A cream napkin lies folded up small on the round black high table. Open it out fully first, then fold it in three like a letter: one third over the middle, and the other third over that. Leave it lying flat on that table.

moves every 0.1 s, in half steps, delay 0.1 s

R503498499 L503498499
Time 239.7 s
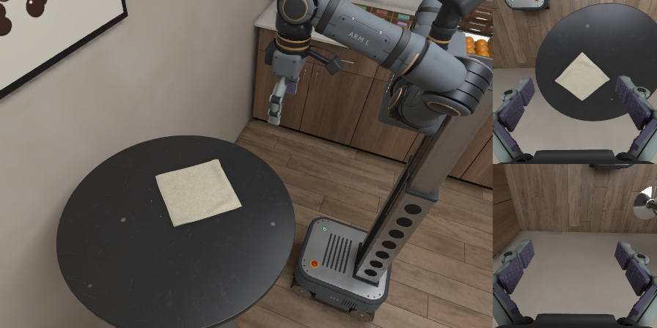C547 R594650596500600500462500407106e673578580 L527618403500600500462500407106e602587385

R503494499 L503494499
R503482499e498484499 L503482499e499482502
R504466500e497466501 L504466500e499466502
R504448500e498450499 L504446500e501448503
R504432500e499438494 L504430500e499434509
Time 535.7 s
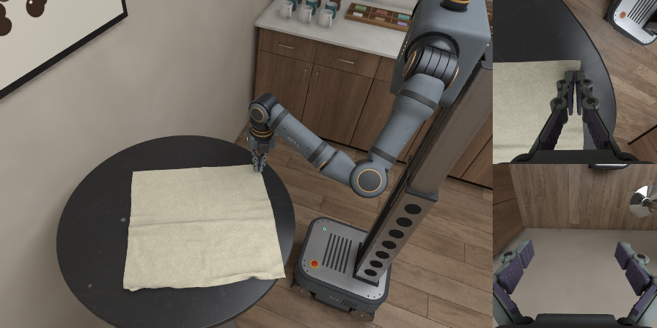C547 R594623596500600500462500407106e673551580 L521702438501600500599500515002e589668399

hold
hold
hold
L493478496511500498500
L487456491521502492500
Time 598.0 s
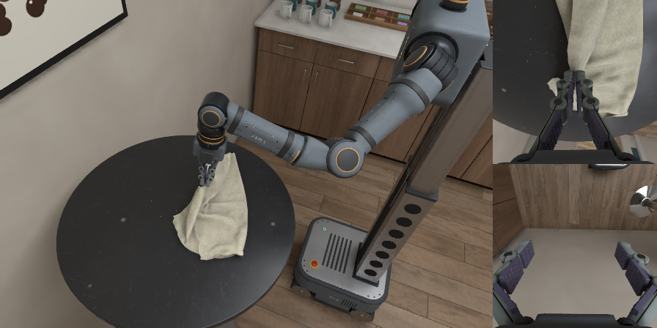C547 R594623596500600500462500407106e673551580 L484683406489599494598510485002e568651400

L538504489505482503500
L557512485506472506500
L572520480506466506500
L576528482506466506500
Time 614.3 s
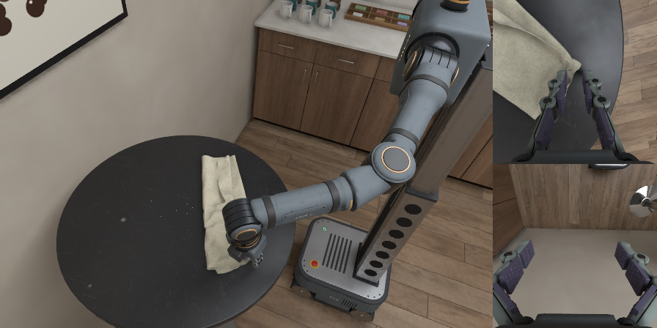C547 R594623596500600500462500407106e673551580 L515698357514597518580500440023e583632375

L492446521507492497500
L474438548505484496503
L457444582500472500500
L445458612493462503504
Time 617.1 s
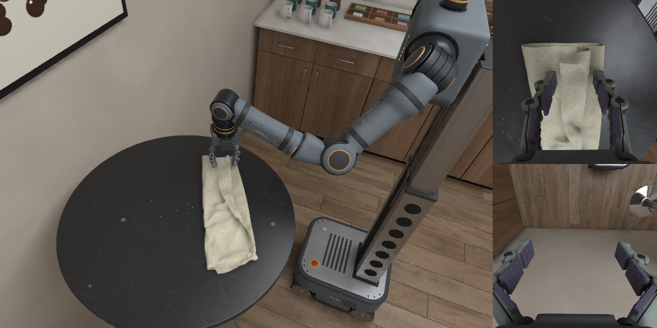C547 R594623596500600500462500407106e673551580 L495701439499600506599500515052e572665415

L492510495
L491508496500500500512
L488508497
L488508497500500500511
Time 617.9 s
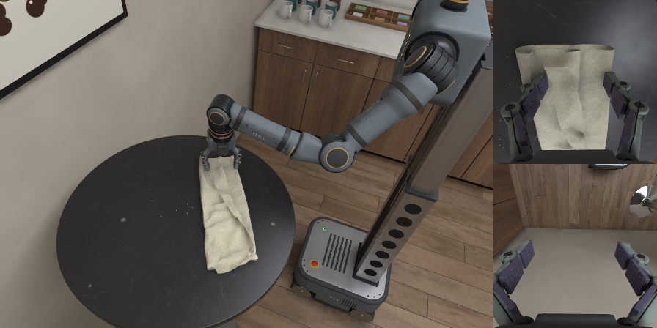C547 R594623596500600500462500407106e673551580 L492704439499600505599500515083e570664418

hold
hold
hold
L498482499500500500496
L496462495500500500490
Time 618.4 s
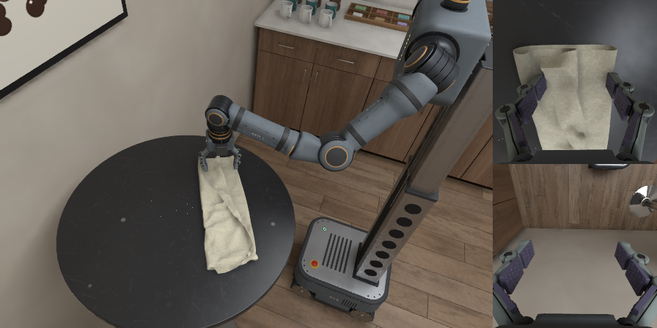C547 R595623596500600500462500407106e673551580 L492704438500600505599500515085e570664418

L487452487500500500490
L479456477501500498490
L473468468502500497474
L467478462502498497460
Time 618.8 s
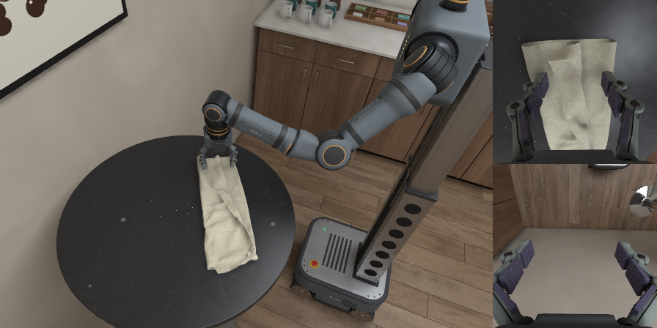C547 R594623596500600500462500407106e673551580 L490699437500600505599499515073e568662418

L465484461500498496463
L463486462500498496460
L464486463500500496470
L466488464
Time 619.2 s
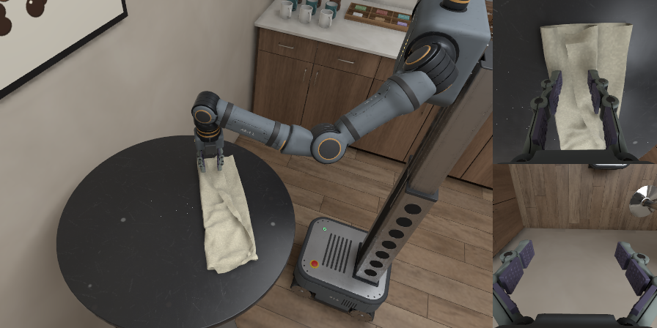C547 R594623596500600500462500407106e673551580 L484696431503600506599496516022e561654419

L477490473
hold
hold
hold
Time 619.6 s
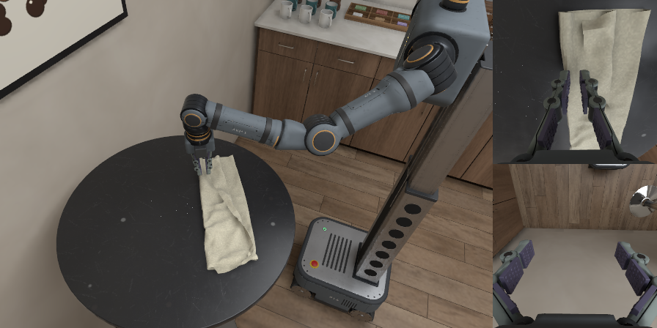C547 R594623596500600500462500407106e673551580 L479695427504600506599495516014e558651420

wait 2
L503498499
hold
L501498498
L502498497
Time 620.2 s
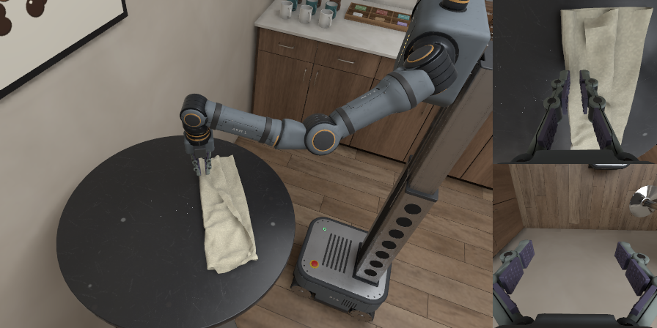C547 R594623596500600500462500407106e673551580 L479695427504600506599495516014e558651420

hold
hold
hold
L504514498
L507530497
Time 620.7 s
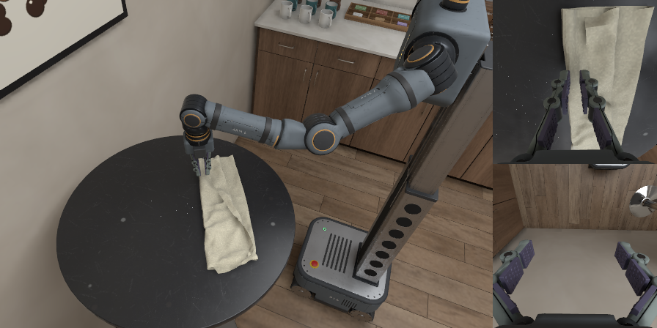C547 R594623596500600500462500407106e673551580 L479695427504600506599495516014e558650420

L507540497
L507538497500500500509
L508526498
L512512500499500502517
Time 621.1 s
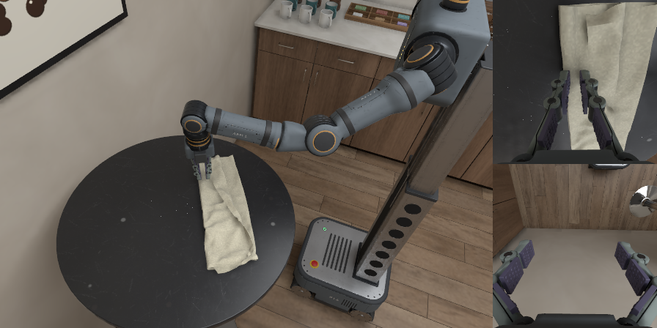C547 R594623596500600500462500407106e673551580 L480700426504600506599495516014e559652420

L515504502
L518502502499500502510
L518502502501500503500
L516502501501500503511
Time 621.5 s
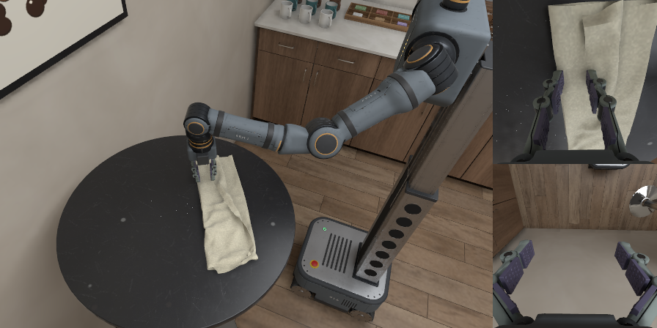C547 R594623596500600500462500407106e673551580 L481702426503600506599496516036e560653419

L516502501
L516502501500500500511
L518502502500500500500
L518502502500500500511
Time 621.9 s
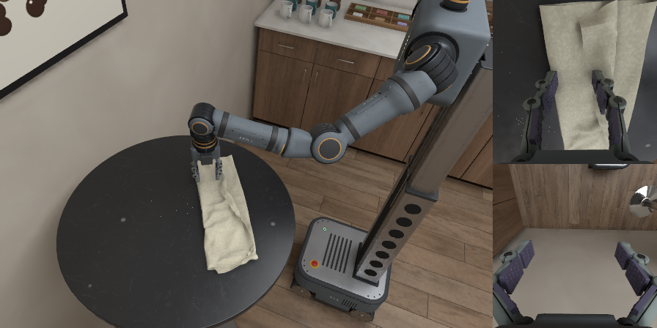C547 R594623596500600500462500407106e673551580 L483702427502600506599497516055e563656417

L518504502
L518504502500498500511
L518504502501498503500
L518504502500500504511
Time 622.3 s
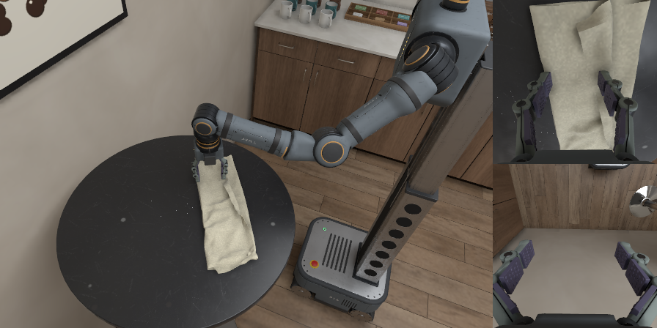C547 R594623596500600500462500407106e673551580 L485703427501600505599498516069e565658415

L518506502
L518506502499500502511
L516508501
L515506502500500500512
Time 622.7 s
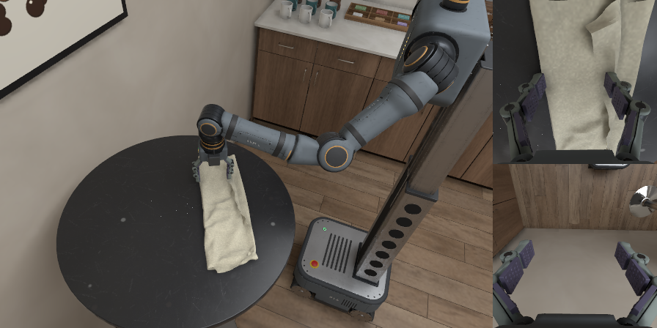C547 R594623596500600500462500407106e673551580 L488704428500600505599500516088e568660413

L515508502
L515508502
hold
L509502501
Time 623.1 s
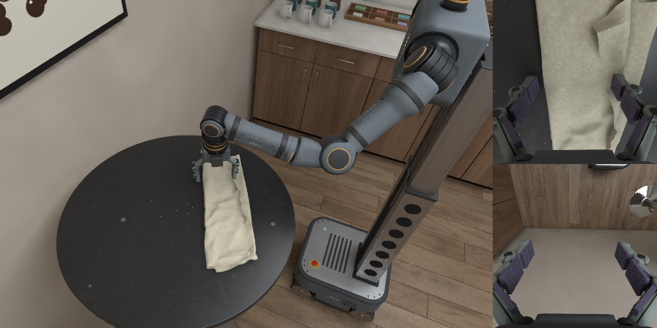C547 R594623596500600500462500407106e673551580 L489705428500600505599500516097e569661412

hold
hold
hold
L503476499
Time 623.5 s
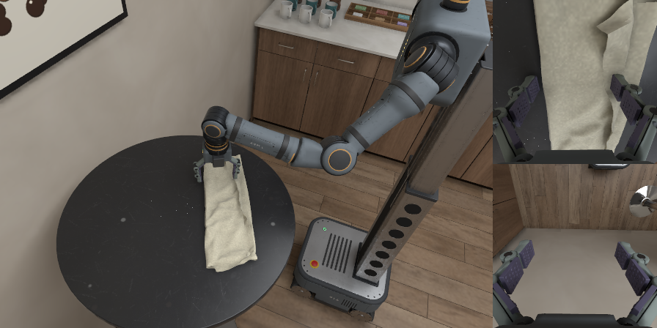C547 R594623596500600500462500407106e673551580 L490705428500600505599499516097e570661412

L504456498500500500479
L508446488
L511452479498502499460
L515466469498504496462
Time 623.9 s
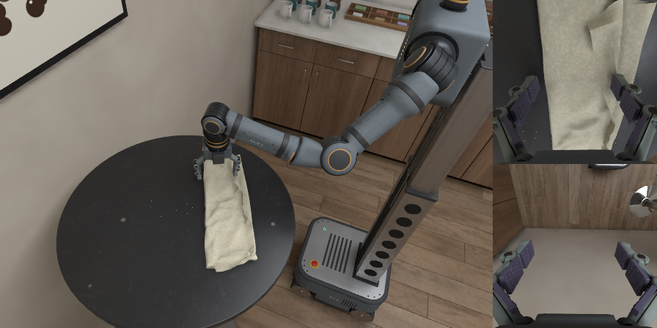C547 R594623596500600500462500407106e673551580 L490700427500600505599499516088e569660410

L515476465496504495460
L517484463496504495465
L518486461494504494460
L519486462494504494473
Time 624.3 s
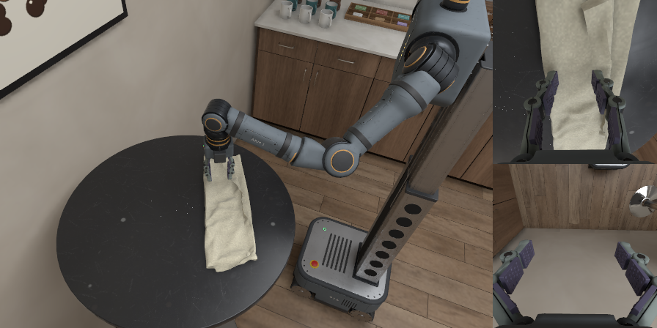C547 R594623596500600500462500407106e673551580 L492697422502600503599498514033e570658406

L518486464494504494500
L514488474
hold
hold
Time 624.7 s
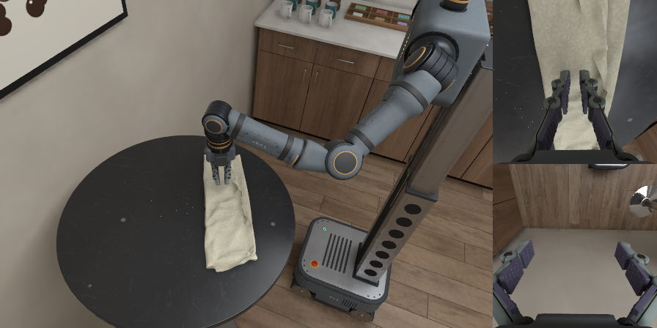C547 R594623596500600500462500407106e673551580 L494695418505600501599495512013e570657404

hold
hold
L503516502
L505534503
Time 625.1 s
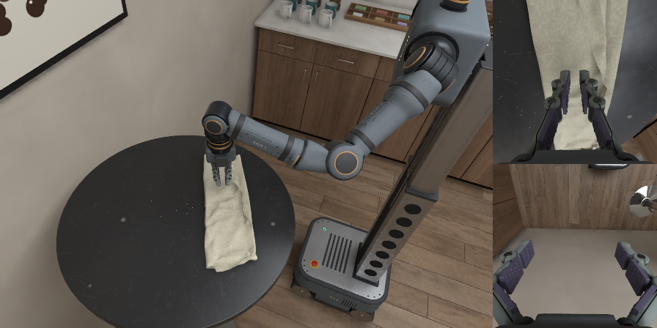C547 R594623596500600500462500407106e673551580 L495695417505600500599495512013e570657404

L505544503
L505540503500500500509
L509528501
L512514500501500503518
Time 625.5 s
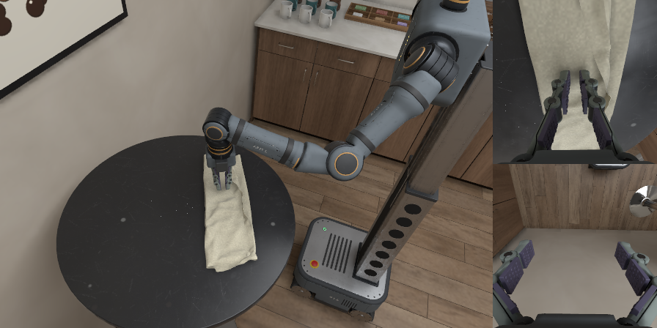C547 R594623596500600500462500407106e673551580 L495701417505600500599495512015e571658405

L515504502
L518502502501500503510
L518502502501500503500
L516502501501500503512
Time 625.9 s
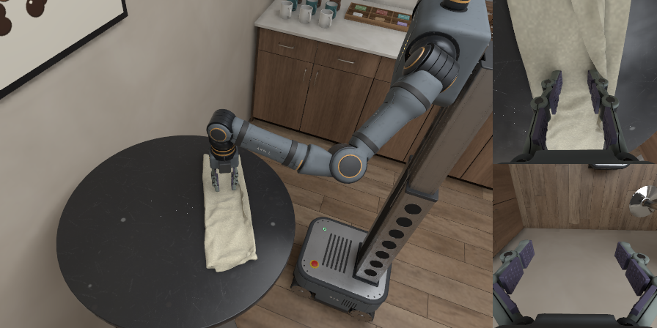C547 R595623596500600500462500407106e673551580 L497702418504600500599496512039e573659403

L517504499501500503500
L519504500500500504513
L519504500
L519504500500500504512
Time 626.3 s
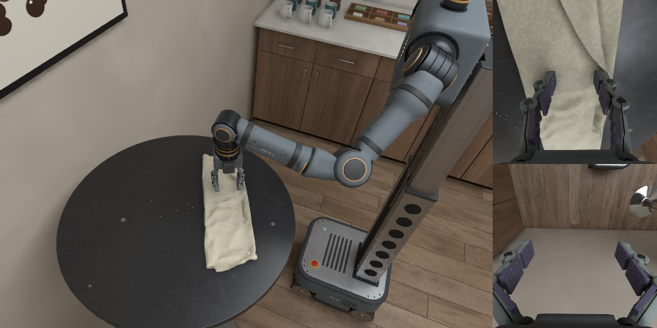C547 R594623596500600500462500407106e673551580 L499702418502600500599498512058e576660400

L518504502
L518504502
hold
hold
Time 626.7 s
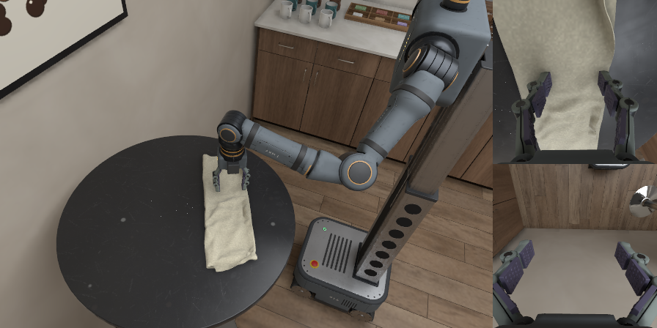C547 R594623596500600500462500407106e673551580 L501703418500600500599500512066e578660397

hold
hold
hold
L503476502
L500452512503500499507
